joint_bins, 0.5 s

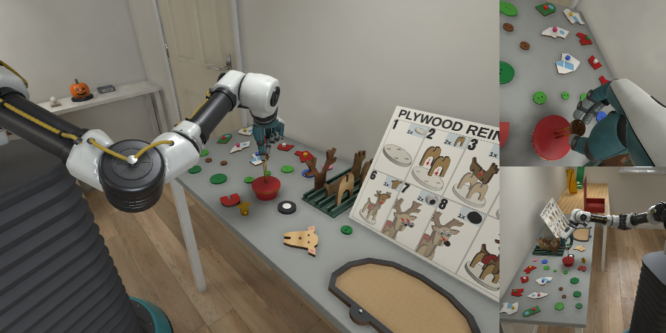R joints 17 57 94 70 -73 -18, 484 -480 921, -4 1 -100, 93 37 -3, 21, tips 15 28 125, 24 63 125, 6 65 125, -10 40 63, -22 40 57. Torso joints 336. Base. Camera -139 -858 1297, 72 49 -50, 53 -85 -8

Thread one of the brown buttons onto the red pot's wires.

122 103 106 111 142 105 16 128 128 128 128 128 128 128 128 128 128 128 128 128 128 128 128 128 128 128
